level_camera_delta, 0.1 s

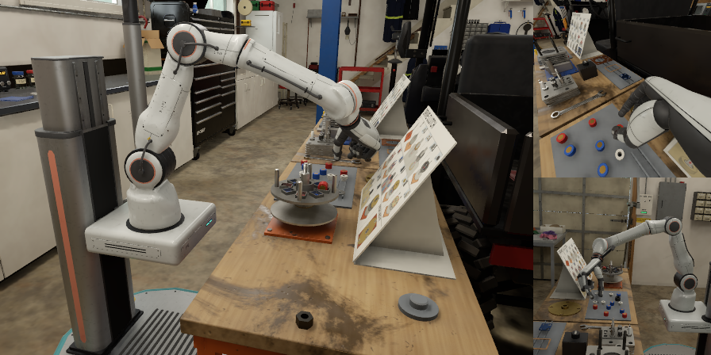R 257 345 1208, -21 83 52, 93 1 37, 13, tips 21 42 176, 22 90 178, 9 62 105, -14 57 94, -30 56 84. Base. Camera 419, 0 33 94, 100 -1 0

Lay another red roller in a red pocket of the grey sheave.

R502523505500503499501t500500500i499500500m500500500r500500500l500500500 B500500500
